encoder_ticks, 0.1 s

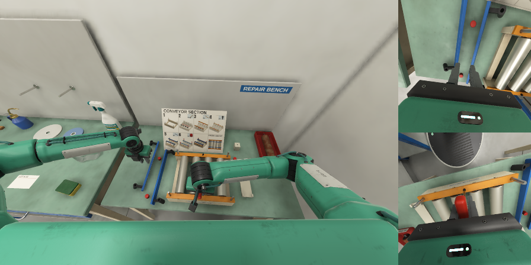R joints 50 21 -90 123 -130 97 107, 322 -7 1027, 1 0 -100, 13 99 0, 15. L joints 70 58 -98 113 69 -71 55, 485 289 1031, 1 -1 -100, -7 -100 1, 24. Torso joints 887. Base. Camera 133 1 1675, 65 -1 -76, -1 -100 0
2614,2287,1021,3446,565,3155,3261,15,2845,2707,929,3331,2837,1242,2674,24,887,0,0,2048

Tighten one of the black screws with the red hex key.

2681,2284,961,3449,603,3105,2963,0,2845,2708,929,3332,2836,1242,2674,24,887,0,0,2048
